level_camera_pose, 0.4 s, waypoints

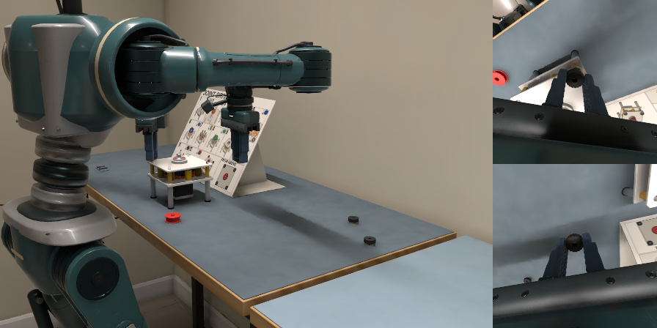R -16 308 1313, 0 100 0, -55 0 84, 23. L -261 331 1435, 1 100 0, 13 -1 99, 25. Base. Camera 455, 0 24 97, 100 0 0
R496577578500600500445500584023 L435583609501600500513499599025 B500500500

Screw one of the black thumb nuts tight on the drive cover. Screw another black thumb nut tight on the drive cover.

R496577578500600500445500584012 L435583609501600500517500599022
